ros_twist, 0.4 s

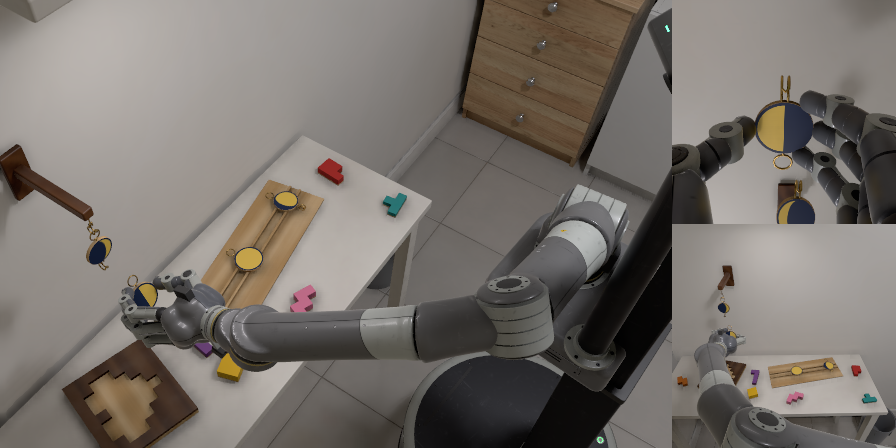R 595 607 314, 92 11 -39, -11 99 2, 53, tips 0 -39 175, 30 23 178, 0 37 178, -30 20 178. Base. Camera -110 957 1434, 39 -49 -78, -76 -64 2

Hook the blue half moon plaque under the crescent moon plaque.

twist: {linear: {x: 0.022, y: 0.044, z: 0.094}, angular: {x: 0.03, y: -0.08, z: 0.02}}
gripper: {position: 0.039}
thumb: {thumb_x: 0.000, thumb_y: 0.000, thumb_z: 0.000}
index: {index_x: 0.000, index_y: 0.000, index_z: 0.000}
middle: {middle_x: 0.000, middle_y: 0.000, middle_z: 0.000}
ring: {ring_x: 0.000, ring_y: 0.000, ring_z: 0.000}
cmd_vel: {linear: {x: 0.000, y: 0.000}, angular: {z: 0.000}}
